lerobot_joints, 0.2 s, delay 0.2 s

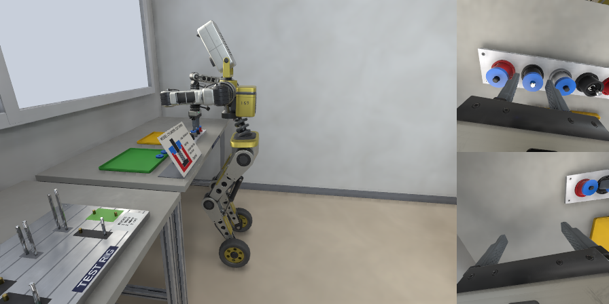R joints 102 82 -89 122 -81 101 -145, 336 -348 172, 0 0 -100, -9 100 0, 110. L joints 85 -6 -95 101 -96 86 -77, 275 -108 56, 0 0 -100, 9 100 0, 54. Torso joints 379. Base. Camera -151 1414 449, 12 -93 -34, -99 -13 0
{"right_j1.pos": 101.9, "right_j2.pos": 82.5, "right_j3.pos": -88.6, "right_j4.pos": 121.7, "right_j5.pos": -81.4, "right_j6.pos": 100.5, "right_j7.pos": -144.9, "right_grip.pos": 100, "left_j1.pos": 84.8, "left_j2.pos": -6.0, "left_j3.pos": -95.3, "left_j4.pos": 101.2, "left_j5.pos": -96.0, "left_j6.pos": 86.5, "left_j7.pos": -77.5, "left_grip.pos": 49, "t1.pos": 379.4, "forward.pos": 0.0, "left.pos": 0.0, "turn_left.pos": 0.0}

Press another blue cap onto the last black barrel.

{"right_j1.pos": 101.9, "right_j2.pos": 82.5, "right_j3.pos": -88.6, "right_j4.pos": 121.7, "right_j5.pos": -81.4, "right_j6.pos": 100.5, "right_j7.pos": -144.9, "right_grip.pos": 100, "left_j1.pos": 85.9, "left_j2.pos": -5.9, "left_j3.pos": -93.9, "left_j4.pos": 101.5, "left_j5.pos": -94.7, "left_j6.pos": 87.5, "left_j7.pos": -77.4, "left_grip.pos": 49, "t1.pos": 379.4, "forward.pos": 0.0, "left.pos": 0.0, "turn_left.pos": 0.0}
